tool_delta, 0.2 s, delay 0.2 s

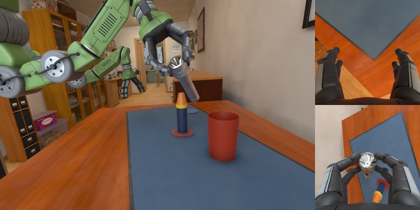R 50 2 402, 42 83 -37, -88 47 5, 31, tips 19 -23 146, 18 24 146, -18 24 146, -18 -23 146. L -165 162 986, 16 99 -2, -64 8 -76, 126, tips 18 74 147, 18 -74 147, -18 -74 147, -18 74 147. Camera 293, -2 25 97, 100 7 0

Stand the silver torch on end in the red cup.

R490462493508509467485t500528487i500461480m500461480r500538480 L500500500500500500500
